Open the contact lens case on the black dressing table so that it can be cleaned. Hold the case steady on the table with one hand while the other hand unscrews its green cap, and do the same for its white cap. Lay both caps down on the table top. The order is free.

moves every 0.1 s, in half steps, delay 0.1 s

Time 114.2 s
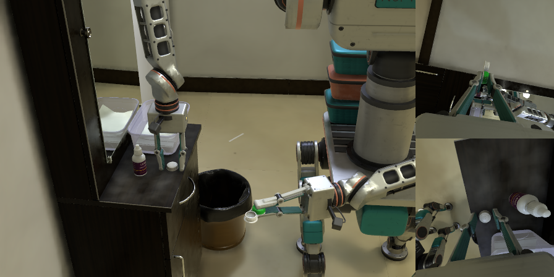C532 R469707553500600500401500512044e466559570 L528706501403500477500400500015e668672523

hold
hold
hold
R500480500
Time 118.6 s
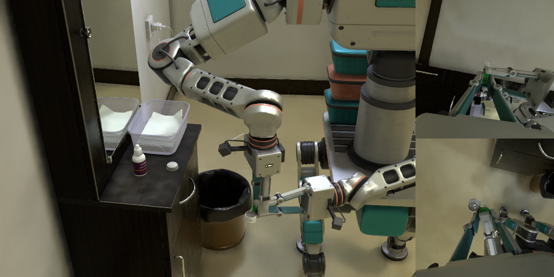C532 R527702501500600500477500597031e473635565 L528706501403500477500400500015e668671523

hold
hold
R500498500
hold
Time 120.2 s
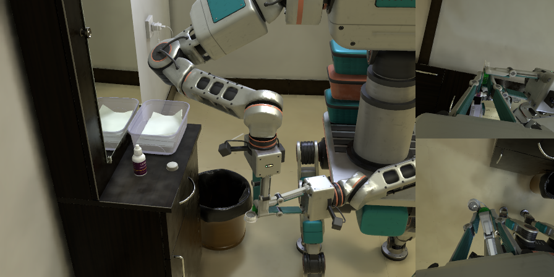C532 R527702501500600500477500597031e473635565 L528706501403500477500400500015e668671523

hold
hold
hold
hold
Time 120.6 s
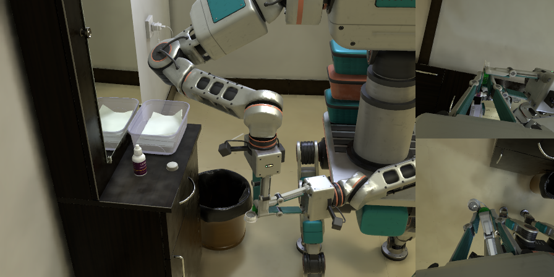C532 R527702501500600500477500597031e473635565 L528706501403500477500400500015e668671523

hold
hold
hold
hold
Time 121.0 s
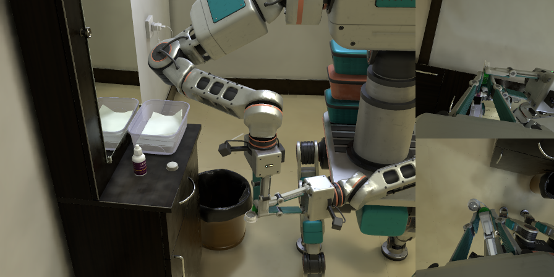C532 R527702501500600500477500597031e473635565 L528706501403500477500400500015e668671523

hold
hold
hold
hold
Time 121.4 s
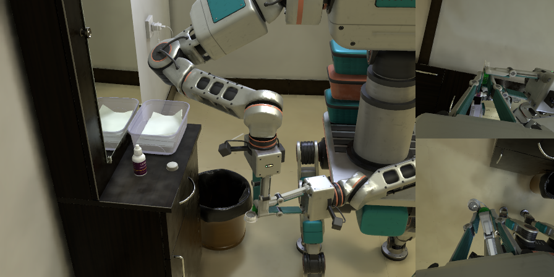C532 R527702501500600500477500597031e473635565 L528706501403500477500400500015e668671523

hold
hold
hold
hold
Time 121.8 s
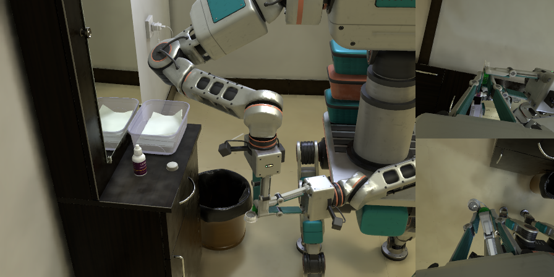C532 R527702501500600500477500597031e473635565 L528706501403500477500400500015e668671523

hold
hold
hold
hold
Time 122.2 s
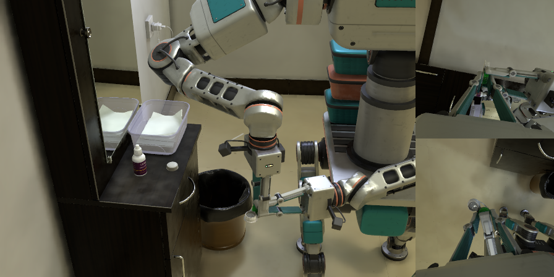C532 R527702501500600500477500597031e473635565 L528706501403500477500400500015e668671523

hold
hold
hold
hold
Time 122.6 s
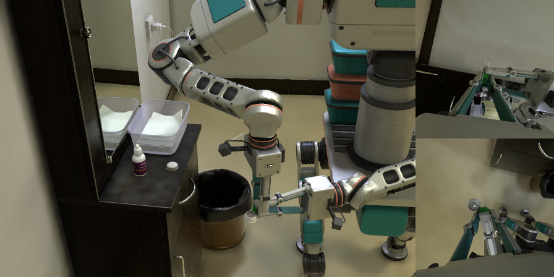C532 R527702501500600500477500597031e473635565 L528706501403500477500400500015e668671523

hold
hold
hold
hold
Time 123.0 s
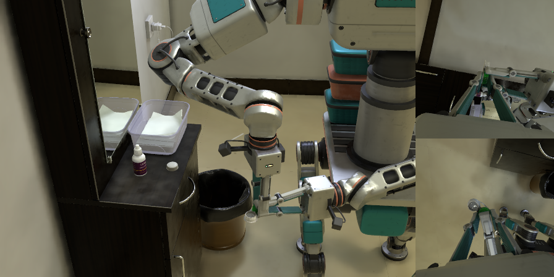C532 R527702501500600500477500597031e473635565 L528706501403500477500400500015e668671523

hold
hold
hold
hold
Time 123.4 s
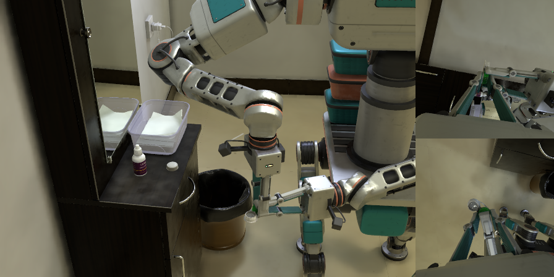C532 R527702501500600500477500597031e473635565 L528706501403500477500400500015e668671523

hold
hold
hold
hold
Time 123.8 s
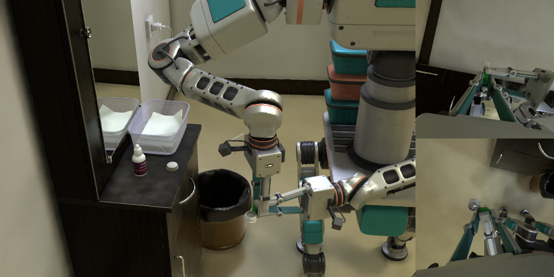C532 R527702501500600500477500597031e473635565 L528706501403500477500400500015e668671523

hold
hold
hold
hold
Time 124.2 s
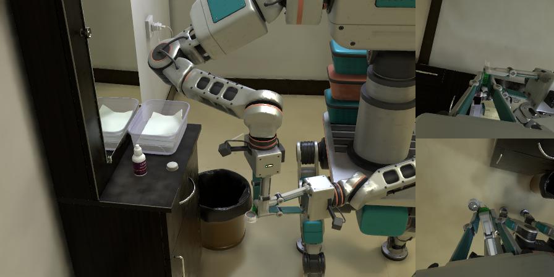C532 R527702501500600500477500597031e473635565 L528706501403500477500400500015e668671523

hold
hold
hold
hold
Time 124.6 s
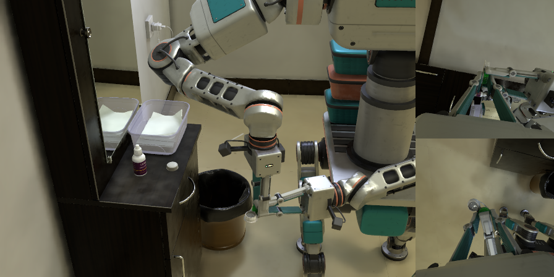C532 R527702501500600500477500597031e473635565 L528706501403500477500400500015e668671523

hold
hold
hold
hold
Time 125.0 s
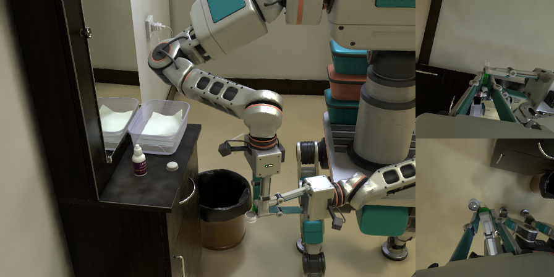C532 R527702501500600500477500597031e473635565 L528706501403500477500400500015e668671523

L500500500500500500522
hold
hold
L500500500
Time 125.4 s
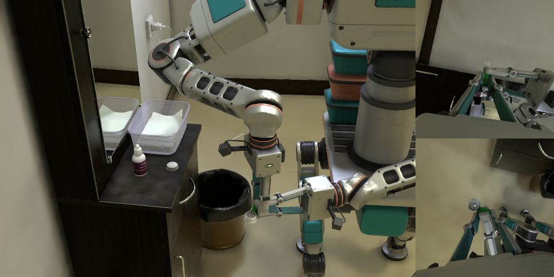C532 R527702501500600500477500597031e473635565 L528706501403500477500400500036e668671523

hold
hold
R496500500
R486500497
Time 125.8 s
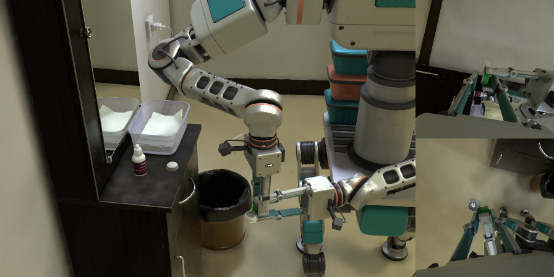C532 R527702501500600500477500597031e473635565 L528706501403500477500400500037e668671523

R474500493
R460500490
R453500491500490500500
R449498494500466500500
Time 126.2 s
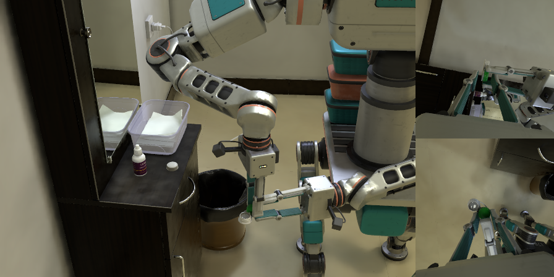C532 R522702499500600500476500597031e471632567 L528706501403500477500400500037e668671523

R453500500500440500500e487474520
R461500507500420500500e486474522
R468500513500408500500e488476523
R478500516499402502500
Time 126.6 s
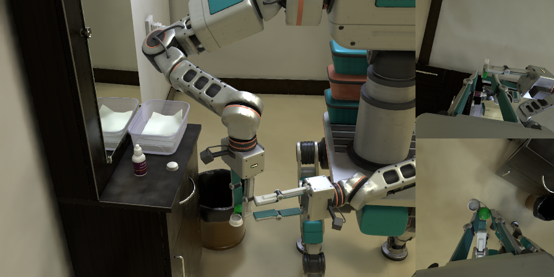C532 R515702500500600500440500580031e469627570 L528706501403500477500400500037e668671523

R486498518499400502500
R491500518500400500500
R496500516500400500500
R501500516500400500500
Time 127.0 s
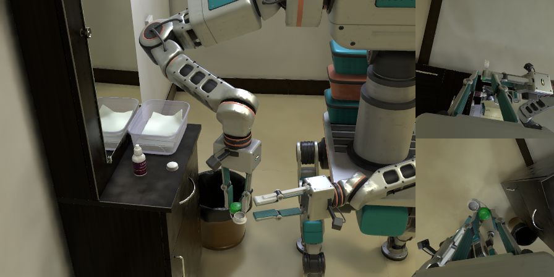C532 R513702503500600500406500535031e467623573 L528706501403500477500400500037e668671523

R507500513500400500500
R512500511500404500500e503506504
R517500507500412500500
R521500504500428500500
